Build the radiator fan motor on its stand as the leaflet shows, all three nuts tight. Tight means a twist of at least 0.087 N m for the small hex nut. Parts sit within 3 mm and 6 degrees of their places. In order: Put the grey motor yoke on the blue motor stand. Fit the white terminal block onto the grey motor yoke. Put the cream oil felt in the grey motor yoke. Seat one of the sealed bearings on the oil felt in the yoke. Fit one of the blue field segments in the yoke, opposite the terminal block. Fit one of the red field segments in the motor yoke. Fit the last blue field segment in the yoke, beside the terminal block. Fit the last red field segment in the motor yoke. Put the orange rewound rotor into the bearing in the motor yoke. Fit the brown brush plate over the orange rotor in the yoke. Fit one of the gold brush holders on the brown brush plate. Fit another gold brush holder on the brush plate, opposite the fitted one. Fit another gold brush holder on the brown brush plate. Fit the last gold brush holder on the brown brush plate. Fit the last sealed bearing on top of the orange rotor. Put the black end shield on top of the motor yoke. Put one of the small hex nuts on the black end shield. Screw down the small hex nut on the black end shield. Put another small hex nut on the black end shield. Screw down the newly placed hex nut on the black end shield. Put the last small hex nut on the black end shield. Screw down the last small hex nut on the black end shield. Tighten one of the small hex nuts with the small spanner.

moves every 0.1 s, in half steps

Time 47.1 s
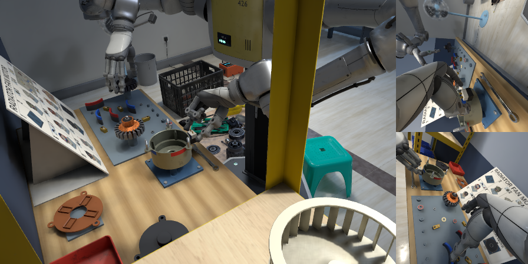C534 R441604483500600501470501404104t509490633i525612635m507613635r489613631e400567580 L492620427435566462550500414031t513482634i516417635m507453580r489456571e603542392

hold
Le480476501
hold
Le473468500
Le466460502
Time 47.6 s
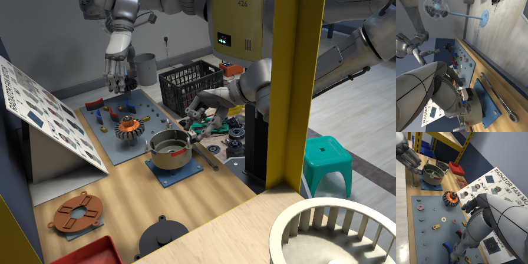C534 R441604483500600501470501405104t509490633i525612635m507613635r489613631e400567580 L492619427435566462550500414031t513482634i516417635m507453580r489456571e599536392

L506490507
L514480513
L516470513501498498500
L515466509503494495500
L513466503506490490500
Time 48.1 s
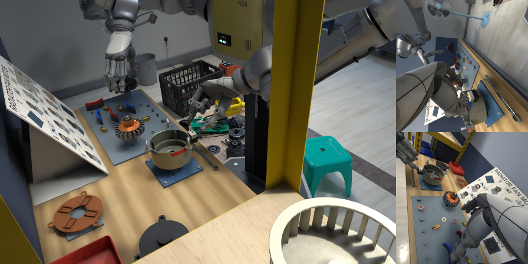C534 R441604483500600501470501404104t509490633i525612635m507613635r489613631e400567580 L496613428438568462553500415031t513482634i516417635m507453580r489456571e601528395

L514466497509486487500
L515468492509486487500
L515470492507486488500
L515474494510488489500e503460520
L517476487509486487500
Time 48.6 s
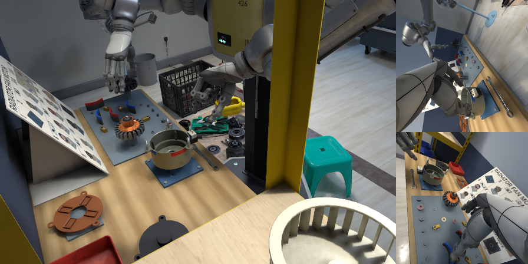C534 R441604483500600501470501404104t509490633i525612635m507613635r489613631e400567580 L500606426451578462563502422031t513482634i516417635m507453580r489456571e604517401

L520478474508482484500e526492514
L522478474512480483500e537512509
L520480472515478484500e536522505
L518482473517478487500e532524502
L515486467517478487500e525524500
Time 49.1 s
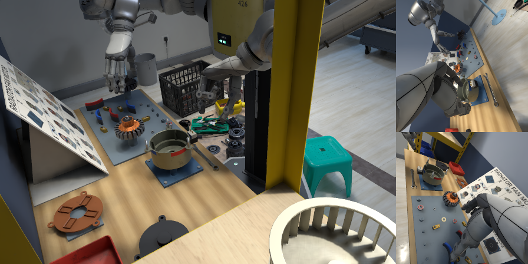C534 R441604483500600501470500404104t509490633i525612635m507613635r489613631e400567580 L506601419469589466577502436031t513482634i516417635m507453580r489456571e615520404

L512486466520478489500e518522498
L509488463520478489500e514520497
L506490459518478489500e505514497
L504490458518478489500e501512496
L501490456516480492500e496510493
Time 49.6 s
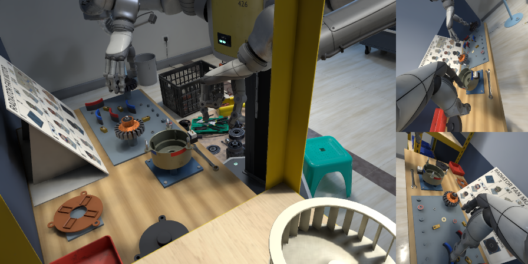C534 R441604483500600501470500404104t509490633i525612635m507613635r489613631e400567580 L509599408485597479589504454031t513482634i516417635m507453580r489456571e619525404

L500490452516480492500e492508492
L500492451516480490500
L496494451514480490500
L493494454513482493500
L493496456513484493500
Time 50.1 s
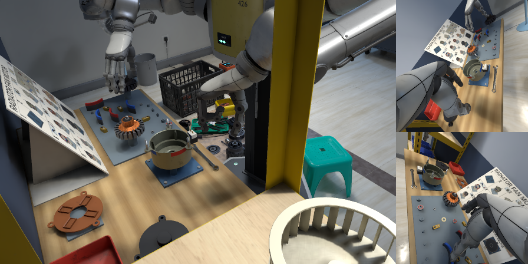C534 R441604483500600501470501404104t509490633i525612635m507613635r489613631e400567580 L508598395496600492596502471031t513482634i516417635m507453580r489456571e616526402

L494498458513486493500
L494498460511486493500
L497500470507488496500
L499500486
hold
